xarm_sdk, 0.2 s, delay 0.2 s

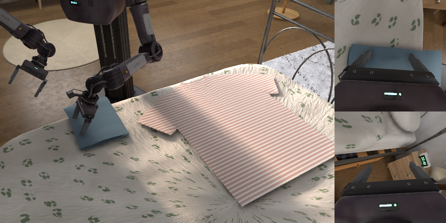R 452 -187 664, 79 -21 -57, 30 -68 67, 110. L 539 129 600, 35 -37 -86, -72 -69 0, 110. Camera 1311 750 1451, -73 -21 -65, -28 96 0
right.set_servo_cartesian([452.0, -186.7, 664.3, 130.5, -28.4, 53.1])
right.set_gripper_position(850)
left.set_servo_cartesian([538.8, 128.9, 600.3, 179.8, -30.3, -46.2])
left.set_gripper_position(846)

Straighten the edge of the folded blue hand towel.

right.set_servo_cartesian([451.6, -187.0, 664.5, 130.5, -28.4, 53.2])
left.set_servo_cartesian([539.3, 129.9, 593.8, 180.3, -30.3, -46.4])
